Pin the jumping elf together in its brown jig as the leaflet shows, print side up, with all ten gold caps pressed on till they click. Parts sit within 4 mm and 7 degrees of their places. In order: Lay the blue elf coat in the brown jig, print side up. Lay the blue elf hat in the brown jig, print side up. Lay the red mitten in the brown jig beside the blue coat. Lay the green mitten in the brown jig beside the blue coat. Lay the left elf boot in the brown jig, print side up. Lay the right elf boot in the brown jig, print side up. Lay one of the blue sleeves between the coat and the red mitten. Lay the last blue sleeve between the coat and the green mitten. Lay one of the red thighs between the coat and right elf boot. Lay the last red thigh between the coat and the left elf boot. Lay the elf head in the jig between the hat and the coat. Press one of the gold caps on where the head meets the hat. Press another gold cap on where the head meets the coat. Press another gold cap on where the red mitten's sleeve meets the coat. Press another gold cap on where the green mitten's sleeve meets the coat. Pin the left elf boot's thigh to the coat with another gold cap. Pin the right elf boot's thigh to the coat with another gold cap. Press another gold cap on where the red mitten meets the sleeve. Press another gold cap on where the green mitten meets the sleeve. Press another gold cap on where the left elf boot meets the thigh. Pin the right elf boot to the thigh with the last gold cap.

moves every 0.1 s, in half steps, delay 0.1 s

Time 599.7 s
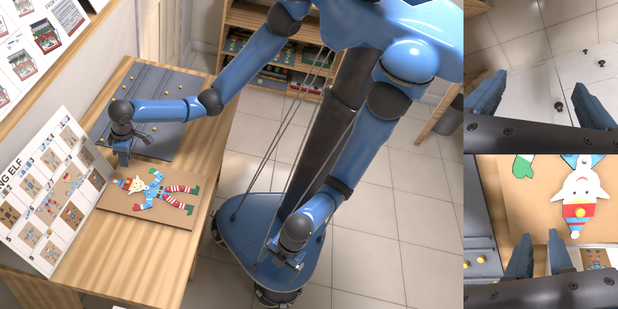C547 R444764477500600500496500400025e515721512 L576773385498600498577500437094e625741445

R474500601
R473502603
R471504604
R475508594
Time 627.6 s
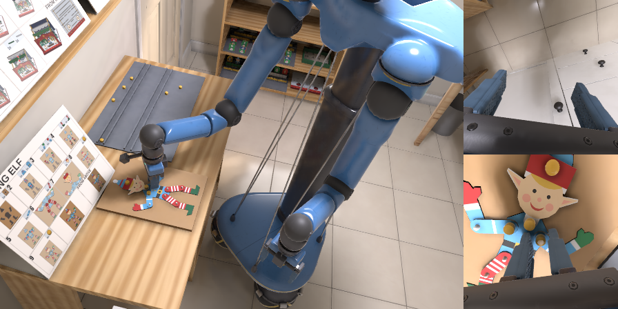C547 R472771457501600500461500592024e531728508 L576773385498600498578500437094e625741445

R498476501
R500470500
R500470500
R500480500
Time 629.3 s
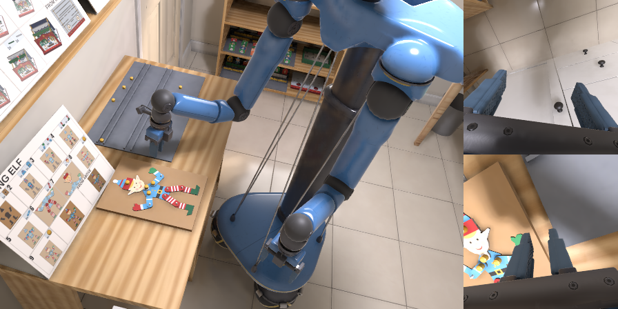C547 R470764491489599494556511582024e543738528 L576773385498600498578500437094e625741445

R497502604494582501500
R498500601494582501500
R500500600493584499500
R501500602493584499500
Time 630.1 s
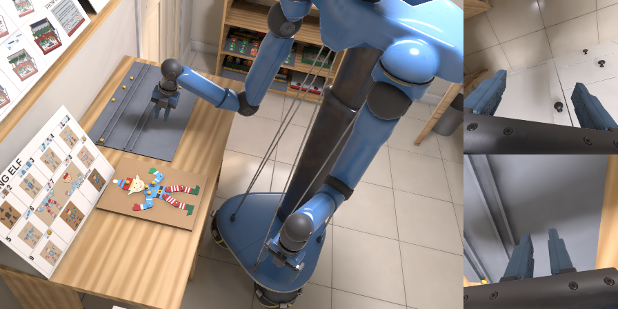C547 R469764537485599499594514469024e550740539 L576773385498600498578500437094e625741445

R498500601494584501500
R498500601494584501500
R498502601494582501500
R499504598493580499500
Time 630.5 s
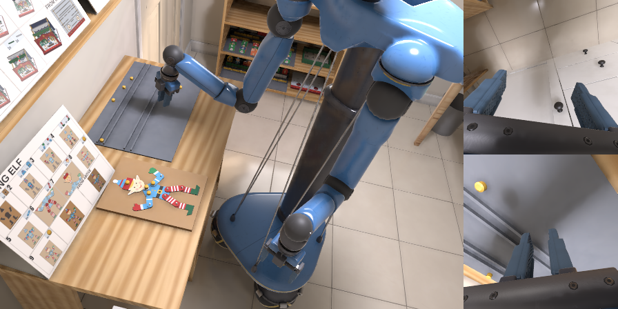C547 R469764559486599502556510418024e548739543 L576773385498600498578500437094e625741445

R499508588494572496500
R500510574495560493500
R501512552495544493500
R502516534495530493500
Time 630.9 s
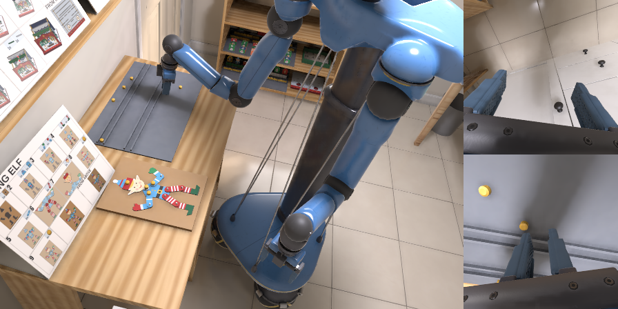C547 R469766578491600503509504400024e542738548 L576773386498600498577500437094e625741445

R503516518496518491500
R504512509496508491500
R502506504498502494500
hold
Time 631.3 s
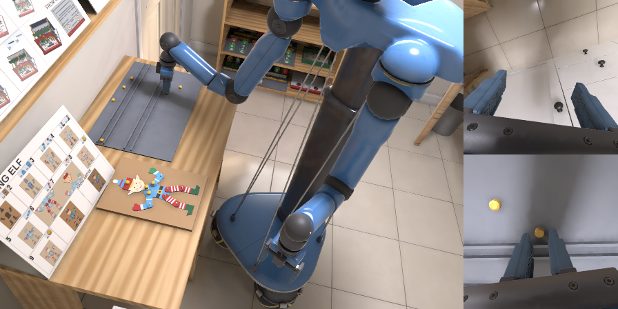C547 R469769581497600501497500400024e540737550 L576773385498600498578500437094e625741445

R500498500
hold
R500500500
R498508501499500498500
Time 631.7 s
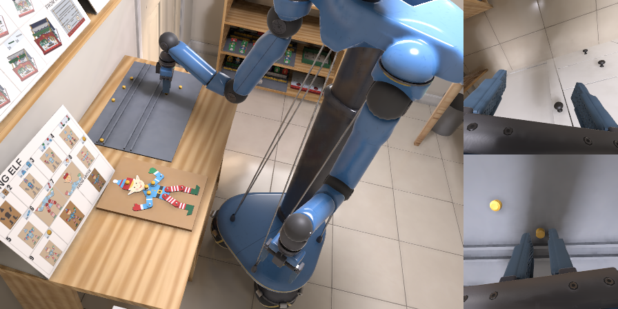C547 R469769581498600501497500400024e540737550 L576773385498600498577500437094e625741445

R499518503498500496500
R498522501
R498520501
R500514500
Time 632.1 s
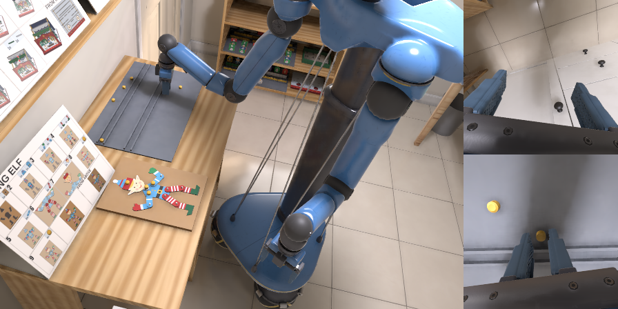C547 R469773582499600500497500400024e540737550 L576773386498600498578500437094e625741445

R500508500
hold
R502502499
hold
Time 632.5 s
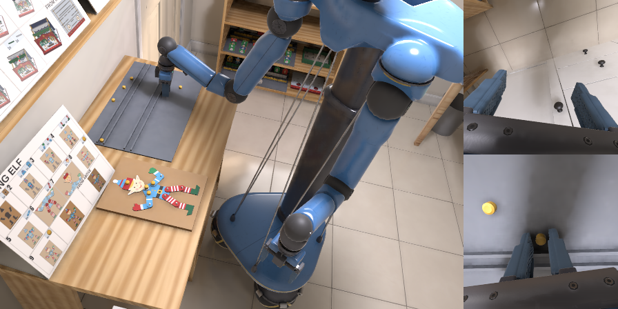C547 R469775582499600500497500400024e540737550 L576773385498600498578500437094e625741445

R500500500
R500498500499500498475
hold
R500500500
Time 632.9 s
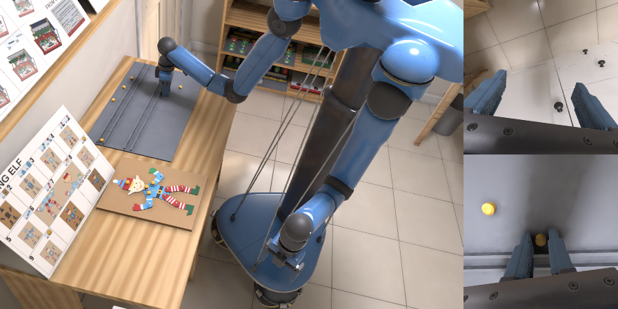C547 R469775582500600500497500400024e539736550 L576773385498600498578500437094e625741445

hold
hold
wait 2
R500496500
R500488500
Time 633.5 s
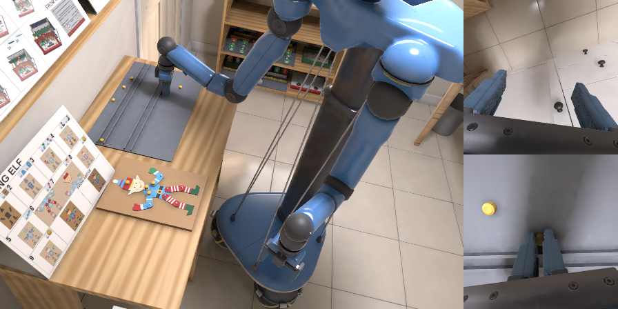C547 R469775582500600500497500400013e539736550 L576773385498600498577500437094e625741445

R500480500
R500474500501500502500
R498470501503500507500
R496470502505500511500
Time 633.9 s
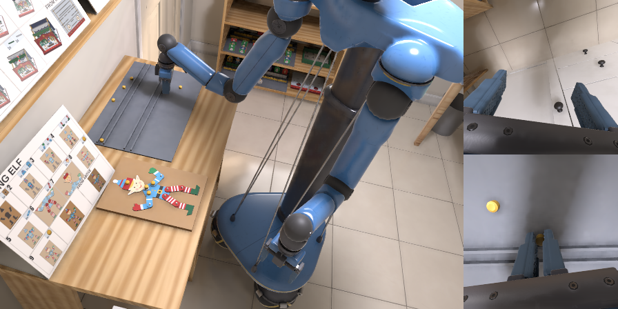C547 R469770582499600500497500400013e539736550 L576773385498600498578500437094e625741445

R496482502
R498494501
hold
hold
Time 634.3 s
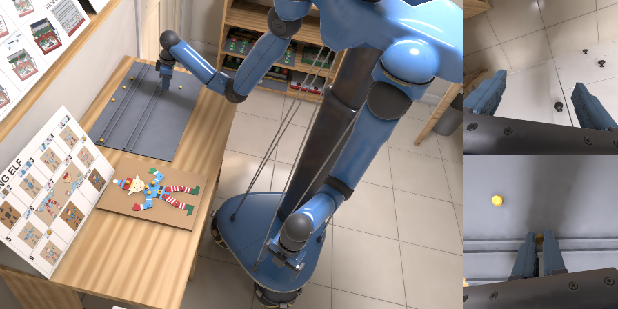C547 R468767582495600502497502400013e540737550 L576773385498600498578500437094e625741445

R501492487502500506500
R503486471505500511500
R504486448505500511500
R506490428501500508500
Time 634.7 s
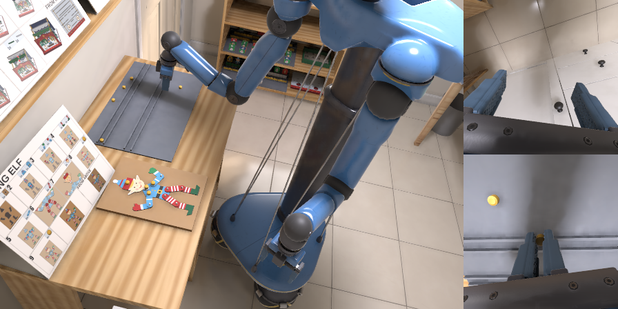C547 R468765577489599504497504400013e544738547 L576773386498600498578500437094e625741445

R508496407501500506500
R510500393498500505500
R512500386
R511500384494500501500
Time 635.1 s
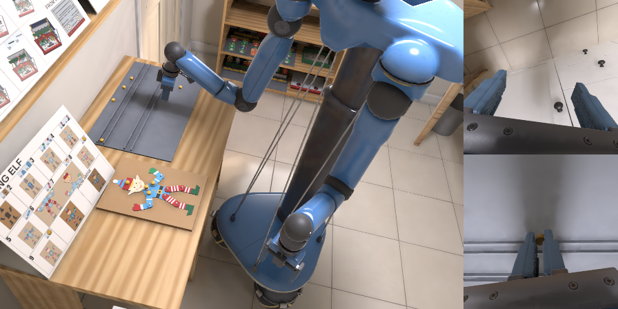C547 R471764556485599505496504400013e552740540 L576773385498600498578500437094e625741445

R512500386494500501500
R511500389494500501500
R507498390494498501500
R507498390493498499500
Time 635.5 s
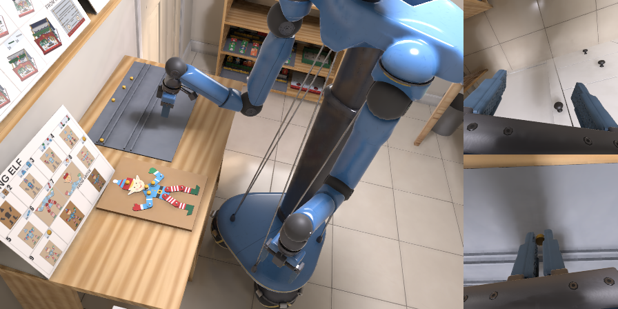C547 R473764531484599502496501400013e554741537 L576773385498600498577500437094e625741445

R510500387493500499500
R511500384493500499500
R511500384492500497500
R510500387494500496500
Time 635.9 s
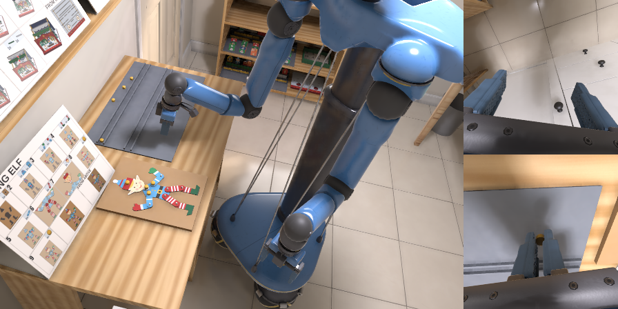C547 R475764506485599498497497400013e551740532 L576773385498600498578500437094e625741445

R509498389494498496500
R510496391496498495500
R511498389497500493500
R512500386499500492500
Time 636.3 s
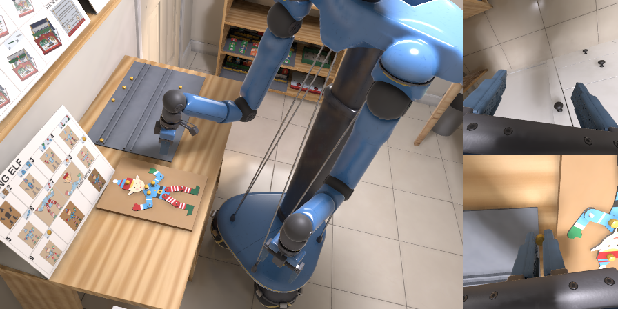C547 R478764482488599495497495400013e545737523 L576773385498600498578500437094e625741445

R512500388502500490500
R512502392503500488500
R511506404506500489500
R511510421507500491500
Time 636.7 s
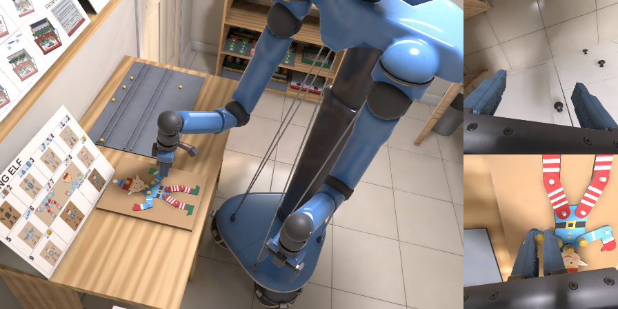C547 R481765457496600498496498400013e537731509 L576773385498600498578500437094e625741445

R509512441
R505514461499500498500
R501514478
R500512491
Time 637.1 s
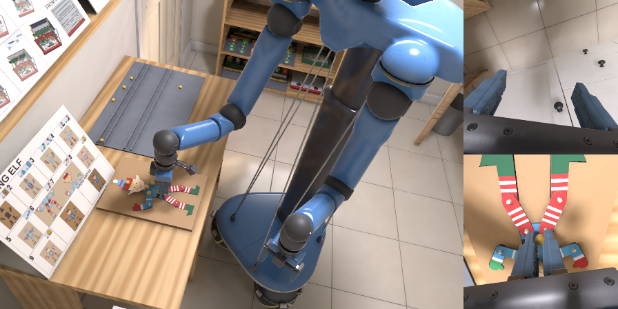C547 R483768446500600500496500400013e535728503 L576773385498600498577500437094e625741445

R501506497
hold
R500500500
hold
